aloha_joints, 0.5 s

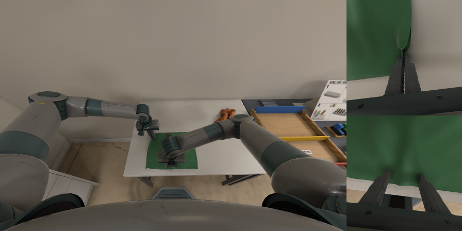R joints 55 14 -101 123 -129 93 110, 317 8 6, 0 0 -100, 1 -100 0, 61. L joints 73 35 -108 109 67 -66 -98, 501 139 6, 0 -7 -100, -2 100 -7, 4. Torso joints 827. Base. Head 0 52. Camera 129 0 718, 61 0 -79, 0 -100 0
[1.269, 0.608, -1.884, 1.905, 1.161, -1.144, -1.714, 0.03, 0.961, 0.253, -1.764, 2.153, -2.249, 1.627, 1.926, 0.47, 0.827, 0.000, 0.000, 0.000, -0.001, 0.907]

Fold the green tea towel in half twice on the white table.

[1.266, 0.606, -1.887, 1.900, 1.161, -1.144, -1.715, 0.04, 0.956, 0.255, -1.769, 2.144, -2.256, 1.618, 1.920, 0.38, 0.827, 0.000, 0.000, 0.000, 0.000, 0.907]
